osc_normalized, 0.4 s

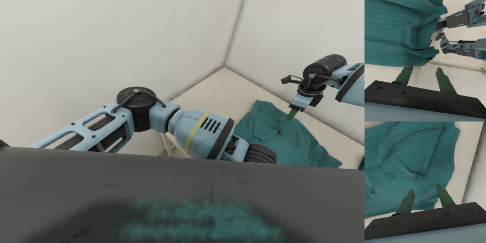R 493 -465 935, -9 -25 -96, 74 -67 11, 55. L 213 -108 903, 2 17 -99, -71 69 10, 58. Base. Camera 142 5 1372, 53 4 -85, 7 -100 0

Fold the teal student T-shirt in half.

[0.000, 0.000, 0.000, 0.000, 0.000, 0.000, 0.01, -0.001, -0.002, 0.000, 0.000, 0.004, 0.000, 0.01, -0.111, -0.120, 0.000]
